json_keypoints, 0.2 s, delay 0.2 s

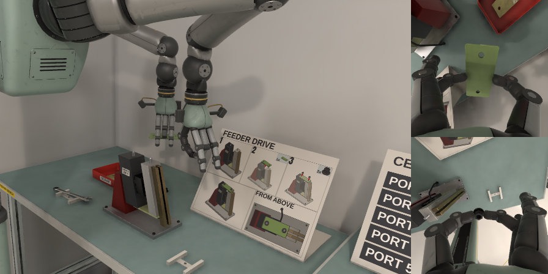R 364 -259 265, 0 0 -100, -17 -99 0, 14, tips 0 -18 129, 23 79 145, 0 14 131, -23 78 145. L 533 62 215, 0 1 -100, 66 75 0, 42, tips 0 31 129, 23 -78 145, 0 -29 131, -23 -78 145. Base. Camera -307 -938 598, 70 66 -28, 70 -71 6
{"right": {"points": [364.0, -259.0, 384.6, 367.0, -242.1, 264.6, 361.2, -275.8, 264.6], "thumb": [0.0, -17.7, 129.4], "index": [23.0, 79.2, 144.9], "middle": [0.0, 14.1, 131.0], "ring": [-23.0, 78.1, 145.1]}, "left": {"points": [532.9, 60.8, 335.2, 553.1, 85.2, 215.3, 512.1, 38.2, 215.1], "thumb": [0.0, 31.3, 129.1], "index": [23.0, -78.2, 145.2], "middle": [0.0, -28.7, 131.1], "ring": [-23.0, -78.1, 145.1]}, "base": [0.0, 0.0, 0.000]}

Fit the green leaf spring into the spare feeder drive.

{"right": {"points": [364.0, -259.4, 385.1, 366.0, -249.5, 265.1, 362.5, -269.2, 265.1], "thumb": [0.0, -10.8, 125.9], "index": [23.0, 79.8, 144.6], "middle": [0.0, 3.7, 124.7], "ring": [-23.0, 78.0, 145.1]}, "left": {"points": [502.7, 32.0, 354.7, 521.3, 47.0, 234.8, 483.8, 17.9, 234.7], "thumb": [0.0, 23.7, 126.1], "index": [23.0, -78.1, 145.3], "middle": [0.0, -17.5, 126.9], "ring": [-23.0, -77.7, 145.2]}}
